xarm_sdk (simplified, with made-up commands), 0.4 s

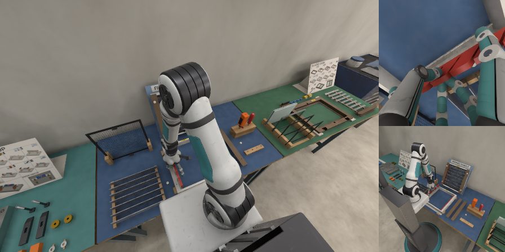R 405 94 94, 0 2 -100, 1 100 2, 8, tips 0 -12 146, 89 -29 145, 7 10 145, -7 10 146, -95 -31 143. Base. Camera 13 157 922, 59 -26 -76, -40 -92 0
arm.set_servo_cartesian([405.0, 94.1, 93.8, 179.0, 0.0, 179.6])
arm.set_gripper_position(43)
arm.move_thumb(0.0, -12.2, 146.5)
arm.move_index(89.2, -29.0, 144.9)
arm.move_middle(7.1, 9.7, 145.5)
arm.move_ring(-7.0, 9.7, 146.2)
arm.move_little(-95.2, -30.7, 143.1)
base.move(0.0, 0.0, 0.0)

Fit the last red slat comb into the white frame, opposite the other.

arm.set_servo_cartesian([404.8, 94.5, 84.4, 177.2, 0.2, 179.6])
arm.set_gripper_position(0)
arm.move_thumb(0.0, 9.1, 132.3)
arm.move_index(89.7, -29.2, 144.9)
arm.move_middle(3.5, -6.7, 136.0)
arm.move_ring(-3.0, -8.3, 135.2)
arm.move_little(-99.6, -32.0, 139.9)
